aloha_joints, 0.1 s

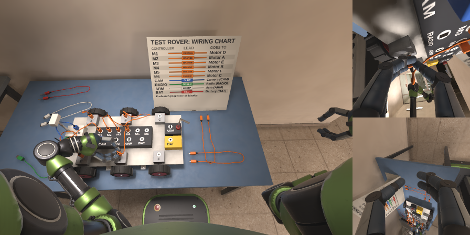R joints 70 15 119 66 -100 143, 375 -558 1086, 41 19 -89, -91 -4 -42, 24, tips 0 -22 145, 12 20 147, -12 20 146. L joints 45 -11 115 73 -106 143, 342 251 936, -8 -71 -70, 88 -38 29, 0, tips 0 11 145, 12 2 143, -12 -12 146. Torso joints 658. Base. Head -1 60. Camera 98 -3 1647, 50 -1 -87, -3 -100 0
[0.788, -0.193, 2.006, 1.270, -1.858, 2.500, 0.00, 0.000, 0.011, 0.145, 0.012, 0.002, 0.143, -0.012, -0.012, 0.146, 1.221, 0.256, 2.077, 1.154, -1.751, 2.495, 0.19, 0.000, -0.022, 0.145, 0.012, 0.020, 0.147, -0.012, 0.020, 0.146, 0.658, 0.000, 0.000, 0.000, -0.026, 1.047]

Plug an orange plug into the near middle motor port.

[0.788, -0.199, 1.985, 1.261, -1.850, 2.474, 0.00, 0.000, -0.001, 0.140, 0.012, 0.005, 0.141, -0.012, 0.005, 0.139, 1.220, 0.256, 2.077, 1.154, -1.751, 2.495, 0.19, 0.000, -0.021, 0.145, 0.012, 0.020, 0.147, -0.012, 0.020, 0.146, 0.658, 0.000, 0.000, 0.000, -0.026, 1.047]
